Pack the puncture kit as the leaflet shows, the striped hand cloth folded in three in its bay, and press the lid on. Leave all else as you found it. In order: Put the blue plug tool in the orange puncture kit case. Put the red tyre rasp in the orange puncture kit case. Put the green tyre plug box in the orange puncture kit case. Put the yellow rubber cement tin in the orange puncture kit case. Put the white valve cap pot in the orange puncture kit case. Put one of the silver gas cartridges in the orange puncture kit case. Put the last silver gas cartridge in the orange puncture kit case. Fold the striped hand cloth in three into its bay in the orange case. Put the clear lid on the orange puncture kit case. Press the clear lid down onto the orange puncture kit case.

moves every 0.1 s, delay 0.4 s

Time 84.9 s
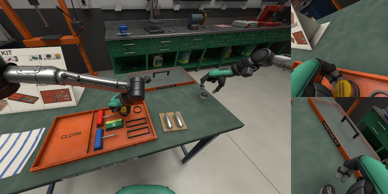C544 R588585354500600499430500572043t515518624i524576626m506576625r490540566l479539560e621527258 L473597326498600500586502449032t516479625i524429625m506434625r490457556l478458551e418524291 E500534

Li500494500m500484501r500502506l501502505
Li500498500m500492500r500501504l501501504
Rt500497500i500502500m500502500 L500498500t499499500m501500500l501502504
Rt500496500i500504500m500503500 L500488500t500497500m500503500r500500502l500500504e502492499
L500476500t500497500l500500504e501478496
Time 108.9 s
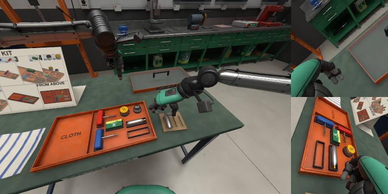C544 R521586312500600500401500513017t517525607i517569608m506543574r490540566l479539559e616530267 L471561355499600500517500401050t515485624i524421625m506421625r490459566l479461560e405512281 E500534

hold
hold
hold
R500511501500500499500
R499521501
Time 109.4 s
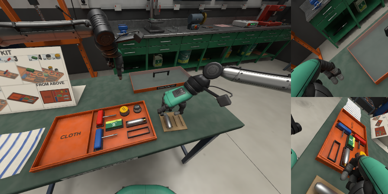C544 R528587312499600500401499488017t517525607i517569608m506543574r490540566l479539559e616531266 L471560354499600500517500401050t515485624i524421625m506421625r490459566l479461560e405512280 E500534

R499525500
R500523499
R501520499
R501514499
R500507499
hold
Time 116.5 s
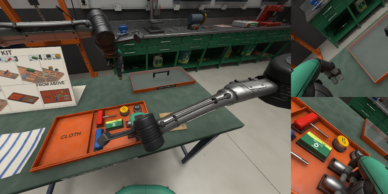C544 R491600300497600499474500597009t518530606i518563608m506545563r490543556l478542551e581530294 L471561354499600500517500401050t515485624i524421625m506421625r490459566l479461560e405512281 E500534

Rt499494502i499504500
Rt499494501i500503500
Rt499493501
Rt499493501
R501502497t499492501 L499500500500502500500
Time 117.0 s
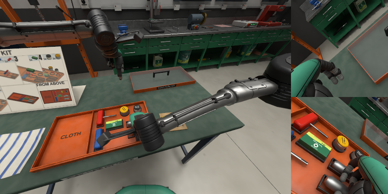C544 R491600300497600499474500597011t518530606i517566608m506545563r490543556l478542551e581530293 L471561354499600500517500401050t515485624i524421625m506421625r490459566l479461560e405512281 E500534

R502492496 L493504500500513500500
R502479495t498491501 L487508499500525500500e476510484
R500468499t499498501m500499502r500499502l500499501 L481510499500532499500
R496465501500498499500t500503500m500498506r500498504l501498503e503480497 L479510500500536499500
R484469506500491499500t501505500m500498507r500497505l501498506e495482499 L478513501500537500500
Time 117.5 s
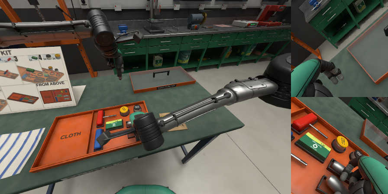C544 R491599300497600499474500597015t518527606i517568608m506545563r490543556l478542551e580530293 L470561355499600500514500401050t515485624i524421625m506421625r490459566l479461560e404512280 E500534

R469474511500484499500m500499507r500499506e486488503 L478513501500538500500
R456481514500477499500t500502500m500500506e478494506 L478513501500538499500
R448488514500473500500r500501503l500500502e471498507 L478513500500537499500
R443492515500471500500r500500502l500500502 L479513500500537499500
R442494515501470500500r500500502 L481514500500537500500
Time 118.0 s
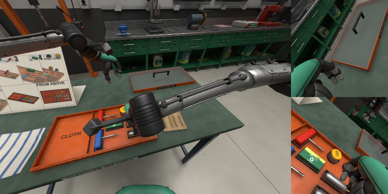C544 R487584301498600500466500594016t517525607i517568608m506543569r490541560l479540555e581522292 L460567355498600500454499411050t515485624i524421625m506421625r490459566l479461560e392520272 E500534

R443495515501471501500 L482514501500535500500
R447494513501473501500r500499501 L484512501500531500500
R456494510501478501500e466507501 L491507500500519500500
R467495507501483501500 L497502500500507500500
R482497503501490501500
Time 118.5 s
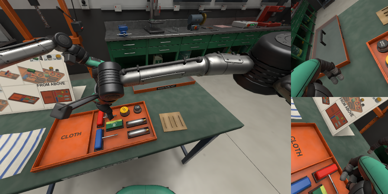C544 R459578309501600499424501565015t517526607i517568608m506543574r490541565l478540559e565522296 L450575355499600500408500461050t515485624i524421625m506421625r490459566l479461560e390529272 E500534

L501499499
R501500500500500501500
hold
R500500500
hold
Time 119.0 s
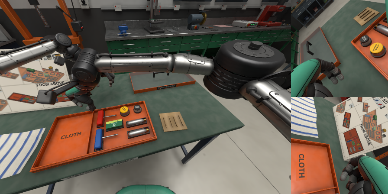C544 R441576313501600500408501539015t517526607i517568608m506543574r490540566l478540559e549525297 L446577355500600500401500483050t515485624i524421625m506421625r490459566l479461560e394532276 E500534

L499499500
hold
R500501500
L500500499
hold
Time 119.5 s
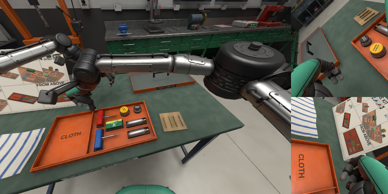C544 R441576313500600500408500539015t517526607i517568608m506543574r490540566l478540559e549526297 L446577355500600500401500483050t515485624i524421625m506421625r490459566l479461560e394532276 E500534

hold
R500499499t500499501i500501502m500500501
Rt501494508i499508510m499501512r500499505l500499501
Rt500481516i500522516m498511532r499502527l502496513
Rt500470515i502530513m498540546r496528551l499509538
Rt501470508i504524506m498559537r497555549l495542547
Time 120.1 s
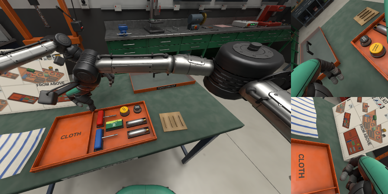C544 R441576313500600500408500539015t517526607i517568608m506543574r490540566l478540559e549526297 L446577355500600500401500483050t515485624i524421625m506421625r490459566l479461560e394532276 E500534

Rt499480501m500543519r498563526l491565528
Rt498491499i502506499m500524502r501535506l494551506
Ri501503499m500511499r501517498l499525494
Rr500507498l501507497
Rm500504500r500506499l500505498
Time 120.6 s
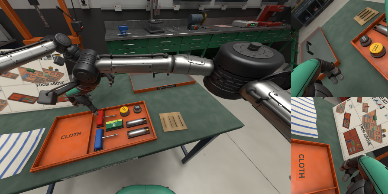C544 R441576313500600500408500539088t518493624i519602625m504590625r487577622l475562607e549526297 L446577355500600500402500483050t515485624i524421625m506421625r490459566l479461560e394532276 E500534

Rl500504498 Lt500502500i499497500m500499500r500501501
Lt500510501i499489501m500493501r500504510l501501504
Rl500502499 Lt500519500i498483501m499483501r499495534l501501522
Lt500523498i498478498m498477500r497457553l498480544
Lt500517498m498481499r499439544l491446541
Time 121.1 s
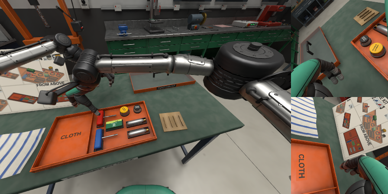C544 R441576312500600500408500539096t516488623i521604625m504606625r488607622l472603603e549526297 L446577355500600500402500483050t515485624i524421625m506421625r490459566l479461560e394532276 E500534

Li499491498r498445519l492441521
Lr498470501l495456498
Lt500501500r499486498l500483494
Ll501492496
B500500503
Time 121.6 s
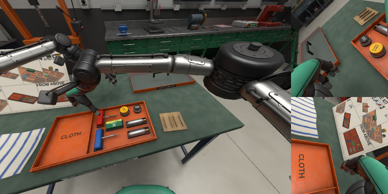C544 R441576313500600500408500539096t516488623i521604625m504606625r488607622l472605602e549526297 L446577355500600500401500483096t515511623i522396624m504396626r489414624l474427609e394532276 E500534

B500502512
B500504526
L498500500500500500500 B500506541
B500508554
B500510563
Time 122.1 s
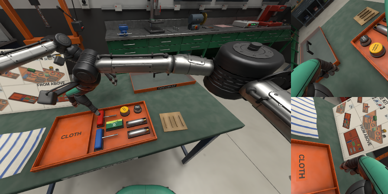C544 R441576313500600500408500539096t516488623i521604625m504606625r488607622l472605602e549526296 L446577355500600500401500483096t515512623i521394624m504394625r487393622l472396602e394532276 E500534

B500511570
B500511574
B500511573
B499510569
B499509562
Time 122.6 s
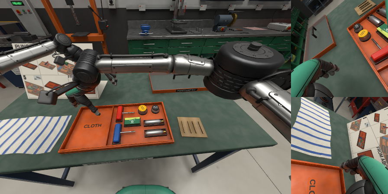C544 R441576312500600500408500539096t516488623i521604625m504606625r488607622l472605602e551526295 L446577355500600500401500483096t515512623i521394624m504394625r487393622l472396602e396532278 E500534

B500508552
R501499500 B501506540
B500504525
B500502510
hold
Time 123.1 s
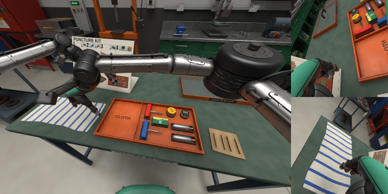C544 R441576313500600500408500539096t516488623i521604625m504606625r488607622l472605602e551526296 L446577355500600500401500483096t515512623i521394624m504394625r487393622l472396602e396532278 E500534

hold
hold
hold
R499502499t499503501i500499500m500499500r500499500 L500501499500501500500t500497501i500501500r500501500
R499510498t499510501i500494501m500494500r500494500l500496502 L503505494500506500500t500492501i500505501m500505500r500505500l500503502
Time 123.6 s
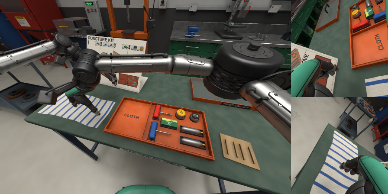C544 R441576313500600500408500539096t516488623i521604625m504606625r488607622l472605602e548526297 L446577355500600500401500483096t515512623i521394624m504394625r487393622l472396602e394532276 E500534

R498520496t499516501i500489500m500488500r500488500l500491505 L506510488500512500500t500490501i500507501m500508500r500508500l500505503
R498526496499499500500t500513500m500488500r500489500 L508516481500518500500t500487501i500511501m500512500r500511500l500509504
R498525496t500511500i501495498m500488500r500489500l500494503 L509520477500521500500t500488500i500513500m500512500r500511500l500509504
R498515498t500512500i500494499m500488500r500489500l500492503 L509519479500520500500t500488500i500512500m500512500r500511500l500508503
Rt500512500i500488500m500488500r500489500l500489502 L507514483500516500500t500489500i500512500m500512500r500511500l500508503
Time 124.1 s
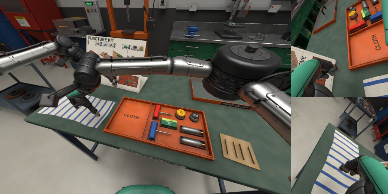C544 R441579312500600500408500539090t515495624i520597627m504603625r488603622l472602603e548527297 L447579353500600500401500489094t515507624i521398625m504397625r487397622l472397603e394533276 E500534

Rt500505500i500487500m500488500r500489500l500490502 L504508490t500494500i500512500m500512500r500511500l500510502
R501500499t500503500i500495500m500495500r500495500l500494500 L501502497500503500500t500495500i500505500m500505500r500511500
Rt500502500i500495500m500496500r500495500l500495500 Lt500497500i500505500m500505500r500505500
Rm500498500r500496500l500495500 Lt500497500m500503500r500504500l500503499
R500499500i500497500 Lt500497500l500503500
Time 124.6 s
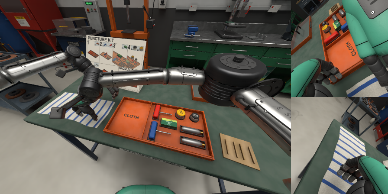C544 R440587311500600499408500539054t515514624i521583625m504583625r488584622l472587609e547532297 L451587343500600501402500521057t515489625i521417625m504416625r487414622l472411609e394537276 E500534

R500500500i500501500m500501500r500499500l500499500 L500500499t500496500i500502500r500500499
R501508500i500501500m500501500r500501500 L500508499499499499500t500499500i500499500
R503519499501499501500e502506500 L500519500499498499500i500499500r500499500e500504500
R503524499 L500524500
R502523500500499500500 L500522499500499499500
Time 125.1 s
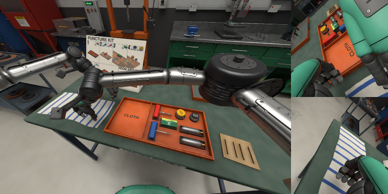C544 R440587311500600499408500539045t515516624i521576625m504577625r488577622l472579609e547532297 L451588343500600501403500522046t515484625i521423625m504423625r487423622l472420609e394537276 E500534

R501519500 L500519498
R500514500 L500514499
R500508499 L500508499
hold
hold
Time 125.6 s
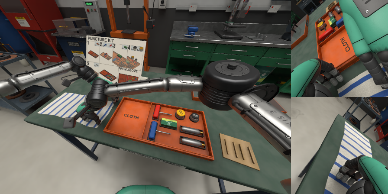C544 R441598311500600500407500537046t515517624i521577625m504578625r488578622l472579609e548536297 L451598343501600500402501520045t515483625i521423625m504423625r487422622l472420610e394540276 E500534

R500502500500500500500t500501500i500499500m500498500r500498500l500498500 Lt500498500i500502500m500502500r500502500
Rt500504500i500495500m500495500r500495500l500496500 Li500501500m500501500r500506500l500505500
Rt501501500i500499500m500499500r500495500l500495500 Lt501489498i500505499m500503499r500506500l500507500
Rt501511499i500495500m500498500r500496500 Lt502478496i500511498m500505499r500505500
Rt502522496i500490499m500496499r500497500l501497500 Lt503468492i499515497m500508498
Rt503532491i500484497m500493498 Li499513497m500508498r500503500l501503500
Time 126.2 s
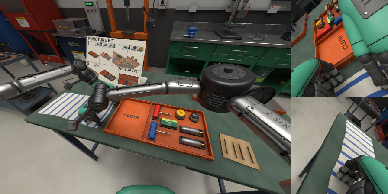C544 R441600311499600500407499537046t515517624i521577625m504578625r488578622l472579609e547538297 L451600343501600500402501520046t515484624i521423625m504423625r487422622l472420610e394542276 E500534

Rt500495501i500498500m500499500r500501500l500501500 Lt501488496i500507499m500507499r500506500l501506500
Rm500501501l500502500 Lt498523506i501489503m500496502r500497500l500497500
Ri500507501 Lt497529507i501486503m500493503
Ri501507501 Lt498523505i501484503m500491503
Rt499499501i501501501m500499501r500497500l500499500 Lt499506502i500495501m500499501r500503500l500501499
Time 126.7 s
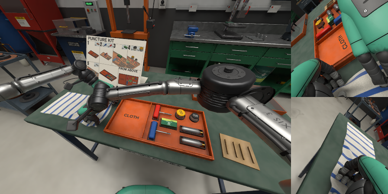C544 R441600311499600500407499537019t516537621i521570625m504572624r488571622l473573609e548538297 L451601343501600500402501520006t517456618i520438623m504431623r487429622l472427610e394542276 E500534

Rt500501500m500499500r500494500l500494500 Lt500497500i500502500m500501500r500507500l500507499
Rt501513497i500493499m500497499 L500503501t501485497i499510498m500505499
Rt502525493i499486497m500493498r500496500l500495500 Lt502475492i499515496m500507497
Rt502526491i499484496m500492498l500497500 Lt503472490i499514496m500508497
Rt501515495r500497500l500497500 Lt502483494i500509498r500502500l500502500
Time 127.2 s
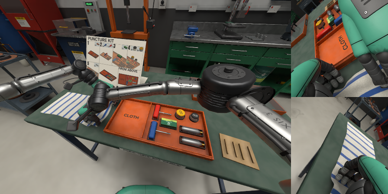C544 R441600311499600500407499537032t515525624i521572625m504572625r488572622l473575609e547538297 L451600343502600500402502520034t515475624i521426626m504428626r487428622l472425609e394542276 E500534

R501500499t500501500i500495499m500496500r500495500l500496500 Lt500501502i500501501m500502501l500503500
Rt500504499i500493498m500496500l500496500 Lt500498500i500504500m500502501r500503500l500504500
R501500500t501508497i500490497m500496499r500496500l500496500 L500500500t501490496i500508498m500504500r500504500l501504500
Rt501511496i500489497m500495499l500497500 L499500500t501487494i500510497m500506498r500504500
R501500500t501511495i500488496r500498500 Lm500505499l500502500
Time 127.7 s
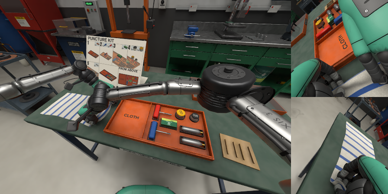C544 R441600311499600500407499537000t517548618i520561624m504564623r488566622l472567609e548538297 L451601343501600500402501520001t517454618i520440622m504436623r487434622l472432609e395542276 E500534

R501499500t501511495i499487496m500496499r500498500l500498500 L499499500t501487494i500511496r500502500l500502500
Rt501512494i499486495r500497500l500497500 Li500512496m500502500r500502500l500502500
R500499501m500496499 L500498500t501487494m500502500r500502500l500502500
Ri500485495 Lt501486494i499513496m500503500r500502500l500502500
R500499500t501513494 L500499500r500502500
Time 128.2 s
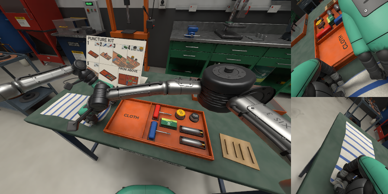C544 R441600311499600500407499537000t517549619i521561624m504559623r488560622l472562609e548538297 L451601343502600500402502520000t517453619i521440624m504442622r487439622l473437609e394542276 E500534

Rr500499500l500499500 L500500500t501486493i499514495m500503499r500502500l500502500
Rt501514494i499485495m501496499 Lt502485493i499515495m500504499r500502500
Ri499484495r500498500 Ll500502500
R499500499t501514493l501499500 Li499516495
Rt501515493i499483494m500495498l501498500 Lt502484492m500504498r500501500l500502500
